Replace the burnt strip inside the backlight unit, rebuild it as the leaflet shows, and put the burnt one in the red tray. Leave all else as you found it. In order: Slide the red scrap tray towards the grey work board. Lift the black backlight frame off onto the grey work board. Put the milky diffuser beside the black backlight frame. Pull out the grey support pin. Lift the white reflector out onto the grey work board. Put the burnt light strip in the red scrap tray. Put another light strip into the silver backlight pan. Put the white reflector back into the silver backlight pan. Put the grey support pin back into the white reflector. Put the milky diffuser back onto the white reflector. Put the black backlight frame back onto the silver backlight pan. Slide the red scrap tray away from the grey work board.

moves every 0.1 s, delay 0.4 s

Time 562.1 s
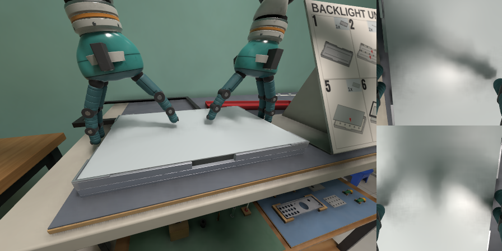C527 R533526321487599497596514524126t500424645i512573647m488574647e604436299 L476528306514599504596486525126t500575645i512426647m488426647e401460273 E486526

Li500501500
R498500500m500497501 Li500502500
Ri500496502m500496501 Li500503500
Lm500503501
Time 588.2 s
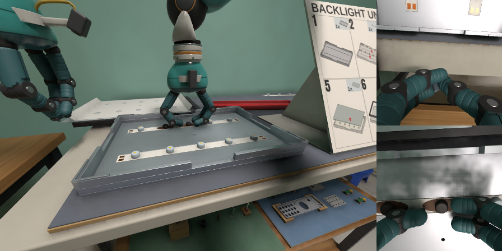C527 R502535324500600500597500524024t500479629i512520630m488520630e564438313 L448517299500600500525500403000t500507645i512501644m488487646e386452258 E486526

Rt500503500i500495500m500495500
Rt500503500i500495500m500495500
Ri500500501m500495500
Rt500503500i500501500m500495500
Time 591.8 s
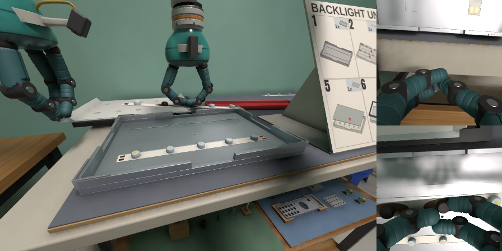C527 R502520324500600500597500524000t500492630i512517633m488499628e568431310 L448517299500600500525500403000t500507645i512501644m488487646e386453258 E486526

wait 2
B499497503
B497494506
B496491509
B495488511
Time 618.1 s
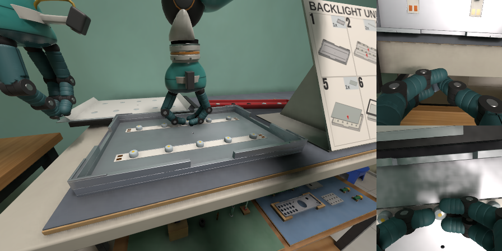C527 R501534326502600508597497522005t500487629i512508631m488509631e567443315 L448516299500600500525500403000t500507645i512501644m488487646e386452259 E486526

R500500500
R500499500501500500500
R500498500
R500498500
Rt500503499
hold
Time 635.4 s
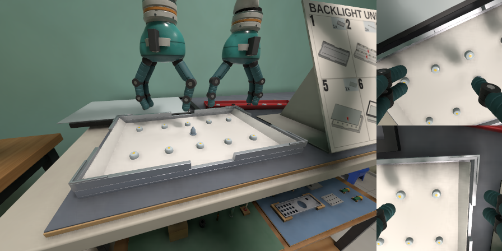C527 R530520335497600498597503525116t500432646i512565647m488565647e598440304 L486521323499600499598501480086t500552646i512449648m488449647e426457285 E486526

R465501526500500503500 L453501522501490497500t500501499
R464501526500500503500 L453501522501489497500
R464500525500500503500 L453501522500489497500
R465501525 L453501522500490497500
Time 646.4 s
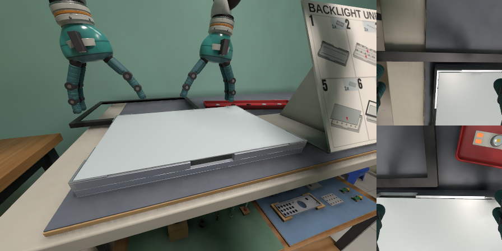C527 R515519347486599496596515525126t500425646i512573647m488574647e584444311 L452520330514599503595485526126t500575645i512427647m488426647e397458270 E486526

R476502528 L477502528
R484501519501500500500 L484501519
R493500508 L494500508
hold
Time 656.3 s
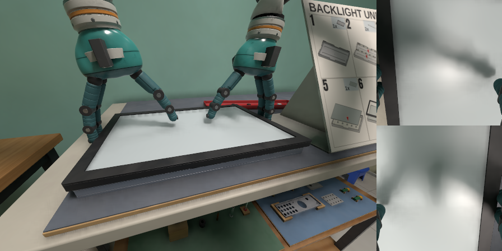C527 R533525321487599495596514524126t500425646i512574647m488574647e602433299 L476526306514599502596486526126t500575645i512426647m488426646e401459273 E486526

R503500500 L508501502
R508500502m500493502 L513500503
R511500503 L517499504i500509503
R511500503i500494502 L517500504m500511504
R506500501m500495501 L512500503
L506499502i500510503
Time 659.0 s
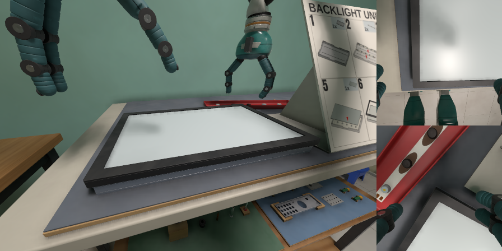C527 R547517352500600500571500429086t500447646i512550647m488551646e595431302 L478502295514599504596486525126t500575645i512426647m488426647e399444269 E486526

R517513519501524499500
R512520514500517500500
R506515507500509500500
hold
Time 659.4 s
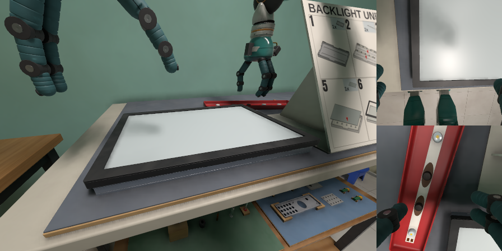C527 R556518363499600499531500405074t500454646i512545647m488545647e594435304 L478502295514599504596486525126t500575645i512426647m488426646e399444269 E486526

hold
hold
hold
hold
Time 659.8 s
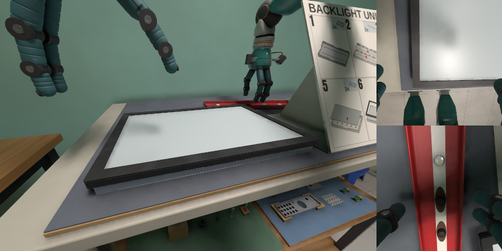C527 R562525369499600499504500400082t500450646i512548647m488549647e592440307 L478502295514599504596486525126t500575645i512426647m488426646e399444269 E486526

R500507500
R500515500
R499518500
R499515501
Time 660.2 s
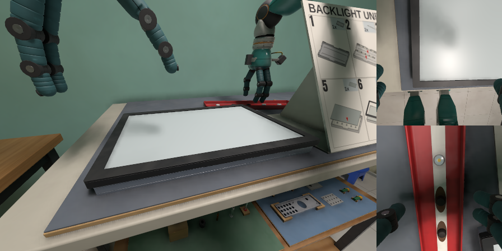C527 R562525369500600500504500400082t500450646i512549647m488549647e592440307 L478502295514599504596486525126t500575645i512426647m488426646e399444269 E486526

R500509500
R500503500
hold
Rt500504500i500496500m500496500
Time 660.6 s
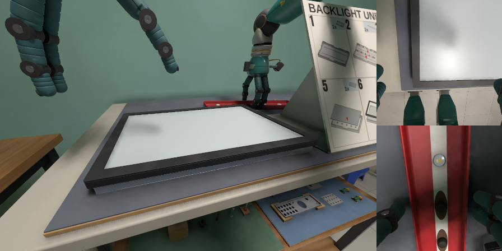C527 R561531369500600500505500400082t500450646i512549647m488549647e592442308 L478502295514599504596486525126t500575645i512426647m488426646e399444269 E486526

Rt500512500i500488500m500488500
Rm500488500
Ri500495500m500495500
Rt500497500
Rt500503499i500495499m500495499
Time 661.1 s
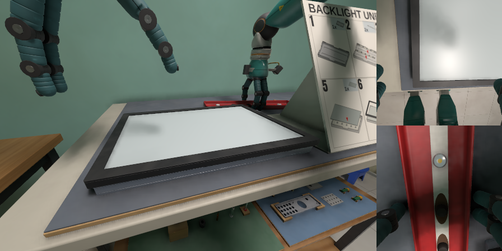C527 R562532369500600500505500400079t500451646i512547647m488547647e591443308 L478502295514599504596486525126t500575645i512426647m488426646e399444269 E486526

Rt500510499i500489499m500489499
Rt500514498i500489499m500489499
Rt500517498i500487499m500487499
Rm500487499
Ri500487498
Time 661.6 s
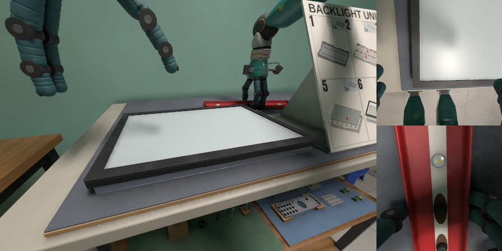C527 R562532369500600500505500400067t500456646i512540647m488540646e591443308 L478502295514599504596486525126t500575645i512426647m488426646e399444269 E486526

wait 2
R496494500
R492489501
R482490506500501500500
R473495511500502500500
R467498514
R465499515501502500500
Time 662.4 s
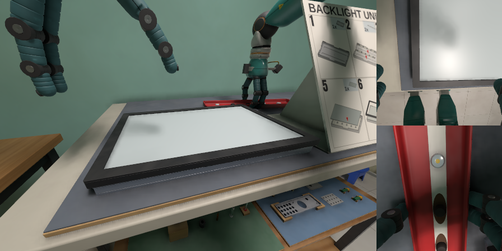C527 R560531369500600500504500400065t500457646i512539646m488539647e591443308 L478502295514599504596486525126t500575645i512426647m488426646e399444269 E486526

R465500515
R465501516500501500500
R469501514500502500500
R474503511
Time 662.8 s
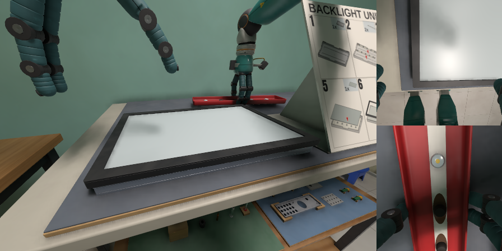C527 R548529374500600500502500400065t500457646i512539647m488539647e583444312 L478502295514599504596486525126t500575645i512426647m488426646e399444269 E486526

R485506507
R496509502
R500506501
hold
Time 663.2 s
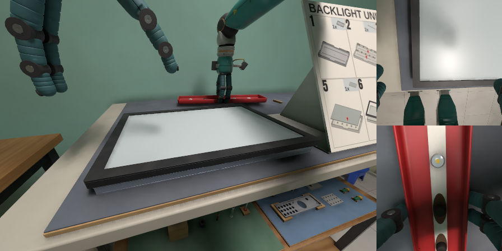C527 R534529381500600500499500400065t500457646i512539646m488539647e567451316 L478502295514599504596486525126t500575645i512426647m488426646e399444269 E486526

hold
hold
R501500500t500509499i500494499m500493499
Rt500501500i500500501m500500501
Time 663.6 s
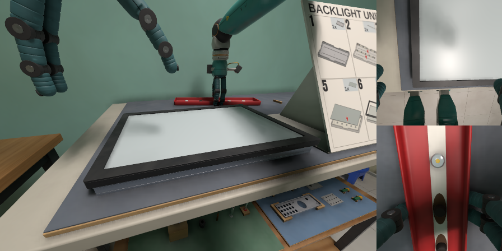C527 R531532382500600500500500400065t500457646i512539647m488539647e562455316 L478502295514599504596486525126t500575645i512426647m488426646e399444269 E486526

Rt500498500i500501500m500502500
Rt500497500i500503500m500503500
Rt500496500i500503500m500503500
Rt500494500i500508500m500508500
Rt500496500
Rt500498500
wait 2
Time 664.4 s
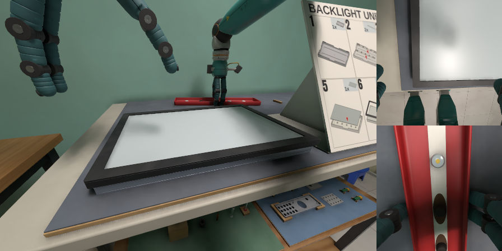C527 R532532382500600500499500400071t500454646i512542647m488542647e562455316 L478502295514599504596486525126t500575645i512426647m488426646e399444269 E486526

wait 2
R500483500t500492500i500508500m500508500
R500466498t500496500i500504500m500504500
R499461489t500489500i500511500m500511500e510467495
R498468478t500483500i500516500m500516500
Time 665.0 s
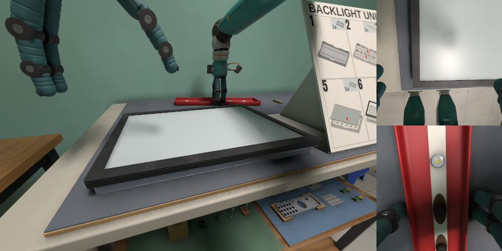C527 R532532382500600500499500400081t500450646i512548647m488549647e562455316 L478502295514599504596486525126t500575645i512426647m488426646e399444269 E486526

R498472468t500483501
R497474461i500514499m500515499 L500499500
R497475458t500493499i500508499
R497475457
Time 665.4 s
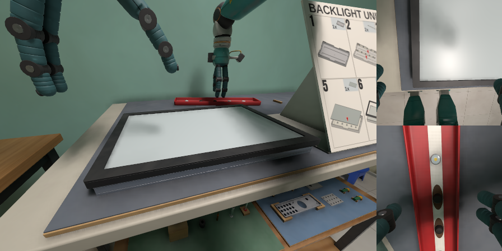C527 R532521380500600500500500400092t500445646i512554647m488554647e565446315 L478502295514599504596486525126t500575645i512426647m488426646e399444269 E486526

R497475457i500502500m500501500
R497477460e516476482
R498486476
hold
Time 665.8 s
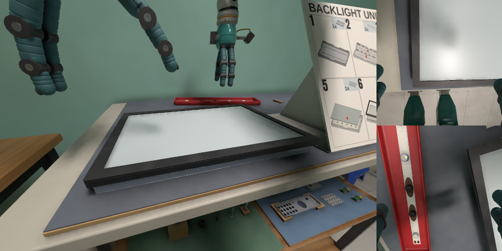C527 R530509364500600501500501400126t500427647i512572646m488573647e577430308 L478502295514599504596486525126t500575645i512426647m488426646e399444269 E486526

R500501500
hold
hold
hold
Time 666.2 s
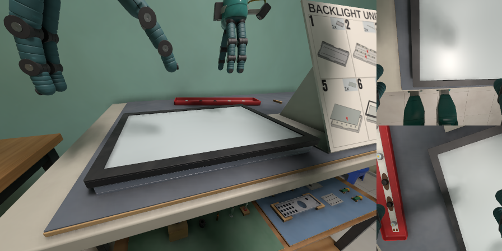C527 R529500348499600501500501400126t500425645i512574646m488574647e584420301 L478502295514599504596486525126t500575645i512426647m488426646e399444269 E486526

hold
hold
hold
hold
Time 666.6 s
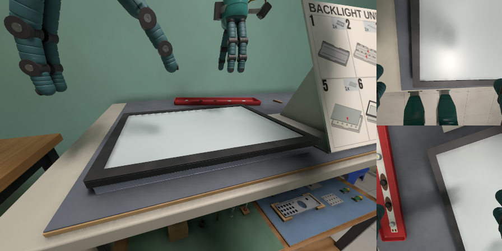C527 R529500348500600500500500400126t500425645i512574646m488574647e584421301 L478502295514599504596486525126t500575645i512426647m488426646e399444269 E486526

hold
hold
hold
hold
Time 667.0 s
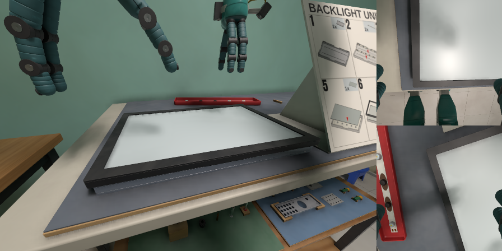C527 R529500348500600500500500400126t500425645i512574646m488574647e584421301 L478502295514599504596486525126t500575645i512426647m488426646e399444269 E486526

hold
hold
hold
hold
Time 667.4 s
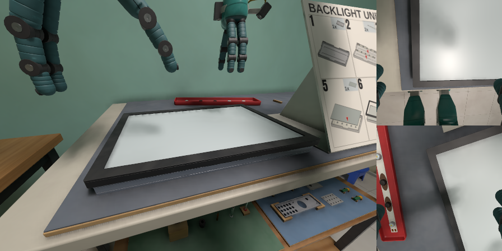C527 R529500348500600500500500400126t500425645i512574646m488574647e584421301 L478502295514599504596486525126t500575645i512426647m488426646e399444269 E486526

done
